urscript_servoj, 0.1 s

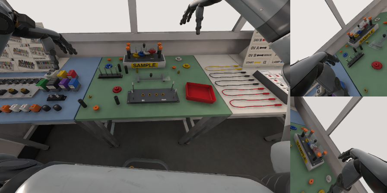R joints 88 58 -55 76 82 -69 7, 739 -196 1085, 17 -4 -98, 86 49 13, 96, tips 17 -13 122, 29 106 123, 6 107 125, -18 107 121. L joints 17 74 20 127 75 -99 35, 485 364 1033, 0 0 -100, -100 0 0, 96, tips 17 13 122, 29 -106 123, 6 -107 125, -18 -107 121. Torso joints 502. Base. Camera 126 4 1250, 62 4 -78, 6 -100 0
servoj([1.5311, 1.0127, -0.9560, 1.3256, 1.4332, -1.2012, 0.1242]) # right
rq_move(0) # right
set_thumb([0.017, -0.013, 0.122]) # right
set_index([0.029, 0.106, 0.123]) # right
set_middle([0.006, 0.107, 0.125]) # right
set_ring([-0.018, 0.107, 0.121]) # right
servoj([0.2989, 1.2971, 0.3532, 2.2178, 1.3177, -1.7318, 0.6078]) # left
rq_move(0) # left
set_thumb([0.017, 0.013, 0.122]) # left
set_index([0.029, -0.106, 0.123]) # left
set_middle([0.006, -0.107, 0.125]) # left
set_ring([-0.018, -0.107, 0.121]) # left
set_torso([0.502])
set_base([0.000, 0.000, 0.0000])

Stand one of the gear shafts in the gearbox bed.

servoj([1.5481, 0.9961, -0.9278, 1.2805, 1.4759, -1.3085, 0.1411]) # right
set_index([0.029, 0.106, 0.124]) # right
servoj([0.3020, 1.2987, 0.3520, 2.2159, 1.3196, -1.7325, 0.6079]) # left
set_torso([0.501])
set_base([0.000, 0.000, 0.0003])
